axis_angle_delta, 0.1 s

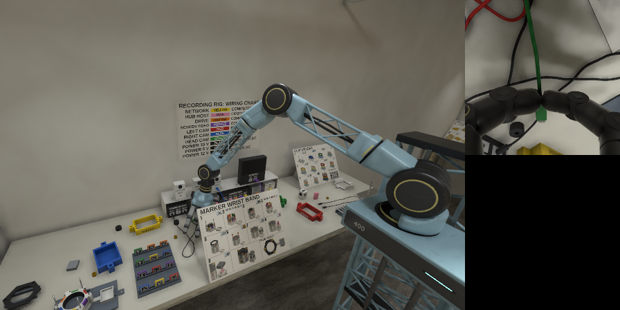R 507 -630 874, 20 3 -98, 60 79 14, 0, tips 0 -14 158, 30 112 167, 0 8 160, -30 108 169. Base. Camera 783 259 1636, -42 -82 -39, -90 43 5

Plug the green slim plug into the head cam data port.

position: -1.5 -3.3 2.4; rotation: -0.06 0.15 -0.99 15.7; gripper: 0.0; thumb: 0.0 0.4 -0.2; index: 0.0 -0.2 0.1; middle: 0.0 -0.7 -0.4; ring: 0.0 -0.8 0.5
base: 0.0 0.0 0.0
